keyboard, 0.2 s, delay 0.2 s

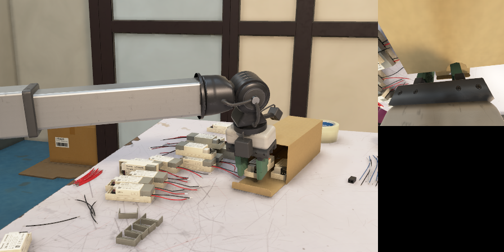R 140 336 889, 11 98 19, 86 0 -51, 34. Camera 368, 0 26 97, 100 0 0

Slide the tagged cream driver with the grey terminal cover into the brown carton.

> z15
